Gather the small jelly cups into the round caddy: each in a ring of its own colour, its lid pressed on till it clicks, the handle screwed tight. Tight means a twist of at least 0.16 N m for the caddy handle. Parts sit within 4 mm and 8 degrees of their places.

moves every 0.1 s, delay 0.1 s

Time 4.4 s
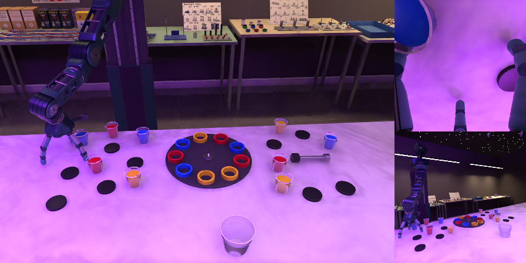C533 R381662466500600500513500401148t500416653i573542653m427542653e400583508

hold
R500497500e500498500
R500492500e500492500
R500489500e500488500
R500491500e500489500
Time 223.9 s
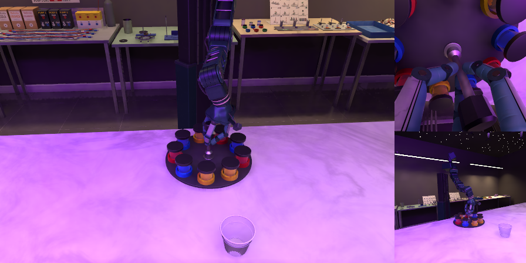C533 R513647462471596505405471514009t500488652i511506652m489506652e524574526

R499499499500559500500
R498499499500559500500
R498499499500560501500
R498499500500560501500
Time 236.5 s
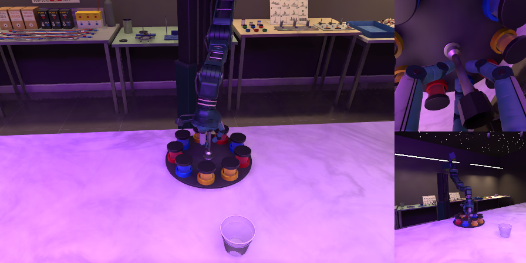C533 R512646462510596527534471589021t500481652i516509652m484509652e523573526

R500500500
hold
Rt500503500i498499500m501499501
Rt500505500i496497500m503498500
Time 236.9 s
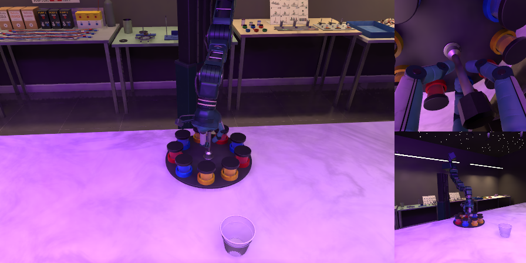C533 R512646462510596528534470589021t500481652i516509653m484509652e523572525

Rt500505500m504498500
Rt500505500i495497500m505497500
Rt500500499i495497500
Rt500501499i498499499m500500499
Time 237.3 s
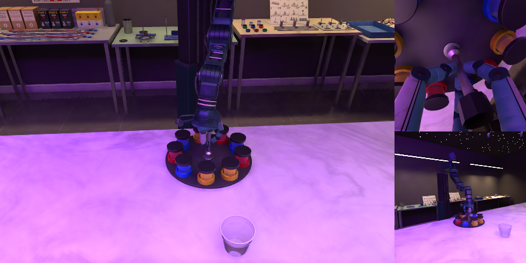C533 R512646462510596528534470589012t500485653i512507654m488507653e523572525

Rt500507497i492495495m507496496
Rt500513494i485491490m514492491
R500500500500501500500t500516492i481489487m519489488
R500501501500509500500
R500501501499519500500t500514493
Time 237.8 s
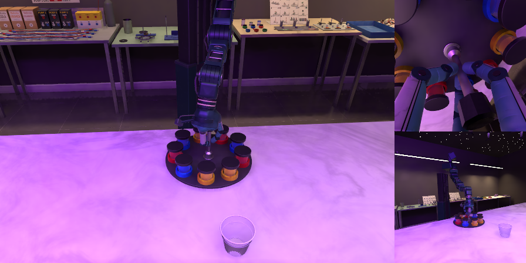C533 R512646462512596527539471587009t500488652i511506652m489507652e523572526

R499501502500536500500
R499501503500551499500
R499501503501558500500
R500501503501559500500
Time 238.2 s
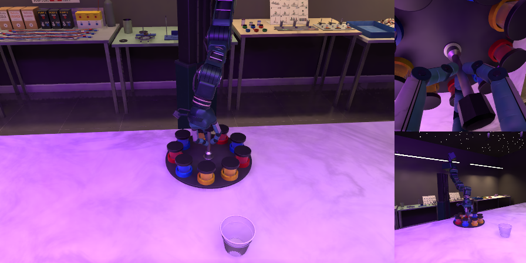C533 R512646462525596516579471553009t500488652i511506652m489507652e523574526

R501501503501560500500
R501500503500560500500
R502500503500559500500
R502500502501559500500
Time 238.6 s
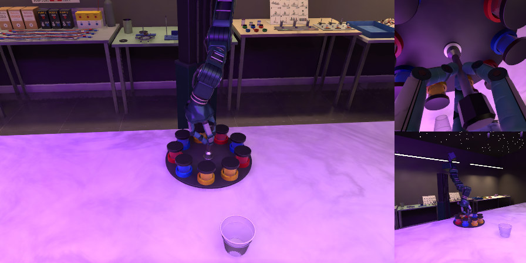C533 R512646463528596490591471472009t500488652i511506652m489507652e523575527

R503500502501560499500
R503500501500560499500
R503500501500559499500
R503500500500559499500
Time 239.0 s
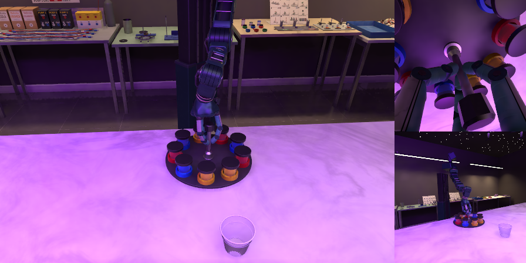C533 R512647463510596472536471412009t500488652i511506652m489506652e524576528

R503500499500559499500
R503500499500560499500
R502500498499560498500
R502500498499560498500
